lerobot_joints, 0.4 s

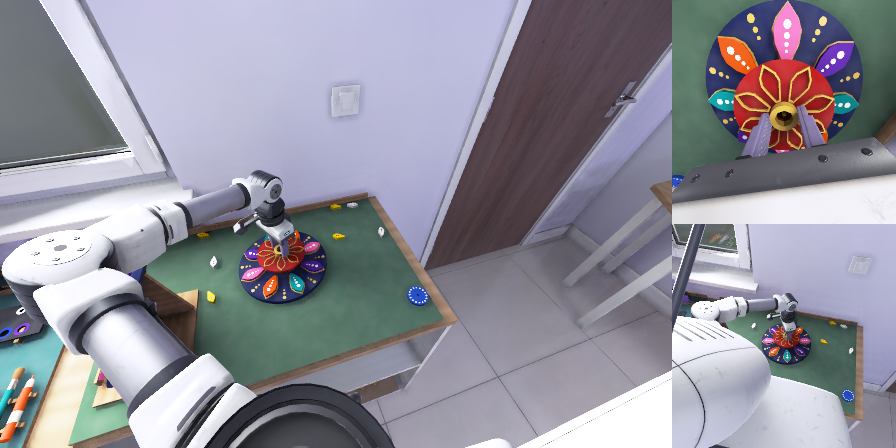R joints -44 98 106 97 83 73 11, 768 -24 843, 0 -1 -100, 88 48 0, 37. Torso joints 644. Base. Camera 247 -25 1438, 67 -22 -71, -31 -95 0
{"j1.pos": -43.9, "j2.pos": 98.3, "j3.pos": 106.0, "j4.pos": 96.8, "j5.pos": 83.1, "j6.pos": 72.8, "j7.pos": 10.6, "grip.pos": 34, "t1.pos": 643.9, "forward.pos": 0.0, "left.pos": 0.0, "turn_left.pos": 0.0}

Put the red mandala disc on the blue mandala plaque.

{"j1.pos": -43.6, "j2.pos": 97.4, "j3.pos": 106.9, "j4.pos": 96.5, "j5.pos": 84.0, "j6.pos": 71.9, "j7.pos": 10.4, "grip.pos": 26, "t1.pos": 644.0, "forward.pos": 0.0, "left.pos": -0.1, "turn_left.pos": 0.0}
